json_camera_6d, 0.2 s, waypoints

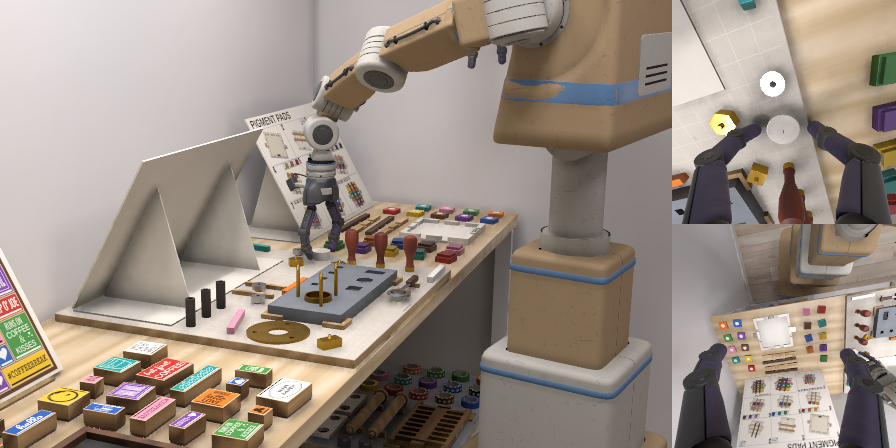R 317 -344 2046, -1 97 23, -56 19 -81, 126, tips 0 -74 146, 0 74 147. L -30 50 1958, 0 97 23, 60 -18 78, 52, tips 0 35 146, 0 -34 146. Base. Camera 540, 1 -97 -23
{"right": {"position": [0.317, -0.344, 2.046], "rotation": [0.831, 0.133, -0.541, -0.557, 0.188, -0.809], "gripper": 0.126, "thumb": [0.000, -0.074, 0.146], "index": [0.000, 0.074, 0.147]}, "left": {"position": [-0.030, 0.050, 1.958], "rotation": [-0.797, -0.140, 0.588, 0.605, -0.182, 0.775], "gripper": 0.052, "thumb": [0.000, 0.035, 0.146], "index": [0.000, -0.034, 0.146]}, "base": [0.000, 0.000, 0.000]}

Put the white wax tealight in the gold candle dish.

{"right": {"position": [0.317, -0.344, 2.046], "rotation": [0.831, 0.134, -0.540, -0.557, 0.189, -0.809], "gripper": 0.126, "thumb": [0.000, -0.074, 0.146], "index": [0.000, 0.074, 0.147]}, "left": {"position": [-0.029, 0.050, 1.959], "rotation": [-0.797, -0.143, 0.587, 0.604, -0.182, 0.776], "gripper": 0.052, "thumb": [0.000, 0.035, 0.146], "index": [0.000, -0.033, 0.146]}, "base": [0.000, 0.000, 0.000]}
